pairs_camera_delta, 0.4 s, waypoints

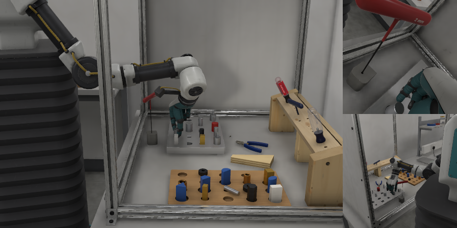R 19 55 1363, -1 94 34, -31 -33 89, 16, tips 15 25 124, 15 69 125, 7 43 73, -9 41 64, -21 40 58. Base. Camera 1315, -1 -95 -32

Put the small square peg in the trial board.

position x=+0 y=-32 z=-16 grip=-7 thumb thumb_x=+1 thumb_y=+4 thumb_z=+0 index index_x=+0 index_y=-4 index_z=+0 middle middle_x=-1 middle_y=+0 middle_z=+1 ring ring_x=+0 ring_y=+0 ring_z=+1 little little_x=+0 little_y=+0 little_z=+0 | base forward=+0 left=+0 turn_left=+0.0
